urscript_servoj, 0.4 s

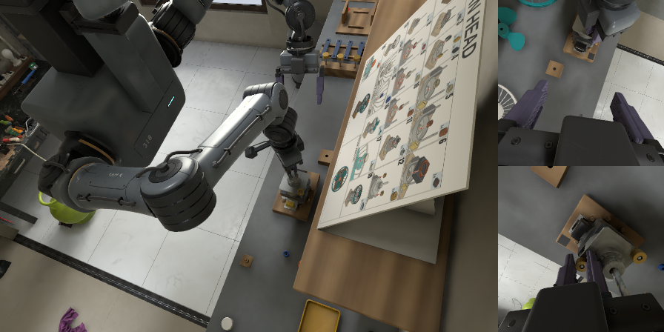R joints 109 3 -109 99 -70 16 140, 422 35 104, 1 0 -100, 70 -71 0, 18. L joints 126 65 -113 127 -58 26 80, 414 191 218, 9 -50 -86, -98 -17 0, 94. Torso joints 456. Base. Camera 631 -364 907, -34 40 -85, 91 36 -20
servoj([1.9100, 0.0608, -1.8991, 1.7212, -1.2157, 0.2842, 2.4506]) # right
rq_move(207) # right
servoj([2.1966, 1.1428, -1.9802, 2.2101, -1.0135, 0.4467, 1.3932]) # left
rq_move(0) # left
set_torso([0.456])
set_base([0.000, 0.000, 0.0000])

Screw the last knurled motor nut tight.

servoj([1.9110, 0.0630, -1.9000, 1.7200, -1.2170, 0.2845, 2.4468]) # right
rq_move(166) # right
servoj([2.1950, 1.1387, -1.9794, 2.2073, -1.0103, 0.4459, 1.3947]) # left
set_base([0.000, 0.000, -0.0001])
